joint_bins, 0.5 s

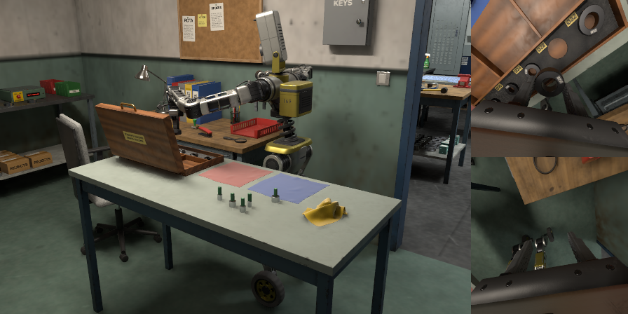R joints 103 73 -103 123 -87 87 -126, 359 -297 172, 1 1 -100, -9 -100 -1, 68. L joints 68 50 -61 84 75 -100 65, 501 313 137, -1 0 -100, 58 -81 0, 53. Torso joints 467. Base. Camera -1114 1870 680, 58 -75 -30, -79 -61 -1

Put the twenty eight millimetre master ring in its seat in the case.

128 128 128 128 128 128 128 158 132 101 125 62 113 143 108 100 128 128 128 128
